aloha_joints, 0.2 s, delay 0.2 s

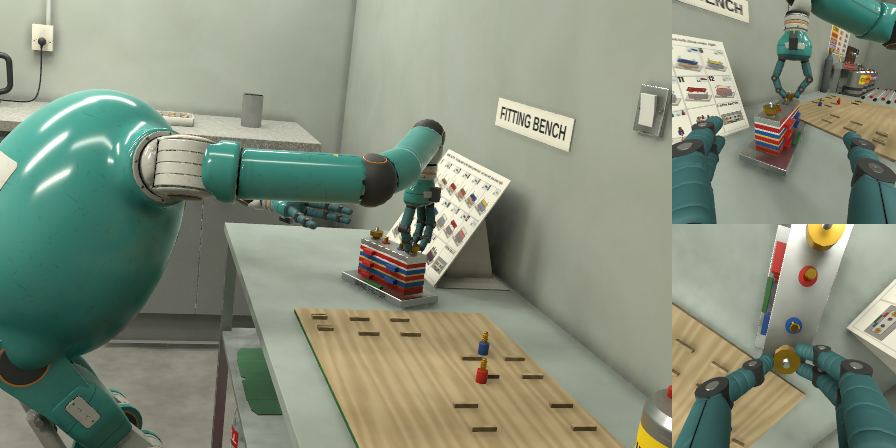R joints 107 53 -58 68 84 -101 17, 635 -207 130, 0 0 -100, 93 37 0, 21, tips 0 -19 145, 12 19 146, -12 20 146. L joints 73 65 -59 111 15 4 144, 556 10 129, 42 -90 -9, -91 -42 0, 126, tips 0 75 145, 12 -74 147, -12 -74 147. Torso joints 368. Base. Camera -486 -1551 583, 55 80 -24, 84 -54 11
[1.270, 1.133, -1.027, 1.939, 0.262, 0.071, 2.513, 1.00, 0.000, 0.075, 0.145, 0.012, -0.074, 0.147, -0.012, -0.074, 0.147, 1.866, 0.918, -1.014, 1.185, 1.472, -1.766, 0.290, 0.17, 0.000, -0.019, 0.145, 0.012, 0.019, 0.146, -0.012, 0.020, 0.146, 0.368, 0.000, 0.000, 0.000]

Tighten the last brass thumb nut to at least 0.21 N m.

[1.267, 1.132, -1.027, 1.938, 0.261, 0.072, 2.513, 1.00, 0.000, 0.075, 0.145, 0.012, -0.074, 0.147, -0.012, -0.074, 0.147, 1.860, 0.907, -1.000, 1.181, 1.458, -1.776, 1.166, 0.05, 0.000, -0.010, 0.142, 0.012, 0.014, 0.144, -0.012, 0.012, 0.145, 0.369, 0.000, 0.000, 0.000]
